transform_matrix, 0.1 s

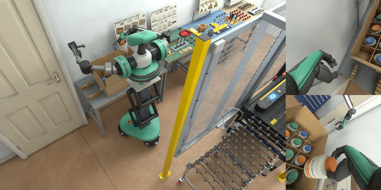R 477 -80 437, 38 5 -92, 20 97 14, 48, tips 15 14 124, 24 76 125, 6 78 125, -10 42 56, -22 42 51. L 560 391 382, -23 13 -96, -84 48 26, 17, tips 15 -31 124, 24 -62 125, 6 -63 125, -10 -40 66, -21 -39 59. Base. Camera -1116 808 1765, 51 -37 -78, -58 -81 1
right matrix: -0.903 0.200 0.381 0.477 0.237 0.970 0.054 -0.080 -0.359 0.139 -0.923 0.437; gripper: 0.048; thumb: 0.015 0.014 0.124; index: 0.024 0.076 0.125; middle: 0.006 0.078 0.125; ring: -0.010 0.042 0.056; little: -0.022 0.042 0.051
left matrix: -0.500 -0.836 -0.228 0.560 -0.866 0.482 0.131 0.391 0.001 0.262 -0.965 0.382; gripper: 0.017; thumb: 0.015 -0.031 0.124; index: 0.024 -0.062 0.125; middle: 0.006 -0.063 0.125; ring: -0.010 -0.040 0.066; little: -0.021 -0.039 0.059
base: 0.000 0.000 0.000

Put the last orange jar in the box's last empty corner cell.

right matrix: -0.915 0.132 0.381 0.475 0.175 0.981 0.081 -0.011 -0.363 0.141 -0.921 0.423; gripper: 0.033; thumb: 0.017 0.038 0.120; index: 0.023 0.064 0.123; middle: 0.006 0.067 0.123; ring: -0.011 0.043 0.056; little: -0.021 0.041 0.051
left matrix: -0.499 -0.836 -0.228 0.560 -0.866 0.482 0.129 0.391 0.002 0.262 -0.965 0.383; middle: 0.007 -0.063 0.125; little: -0.021 -0.040 0.059
